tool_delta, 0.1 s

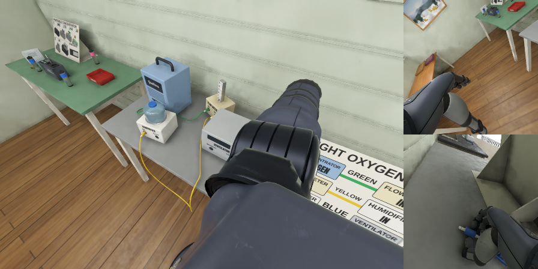R 506 725 463, 25 96 12, 47 -2 -88, 12, tips 18 28 106, 18 66 108, 6 43 74, -10 40 66, -21 39 59. L -438 273 -60, 0 100 0, 85 0 -53, 96, tips 15 12 123, 21 -106 124, 4 -106 125, -13 -107 122, -28 -104 102. Base. Head -58 50. Camera 721, 0 77 64, 100 0 0

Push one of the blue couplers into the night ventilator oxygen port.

R500500500500500500496t500504501i500495500m500500500r500500500l500500500 L500500500 B500500500 E501500
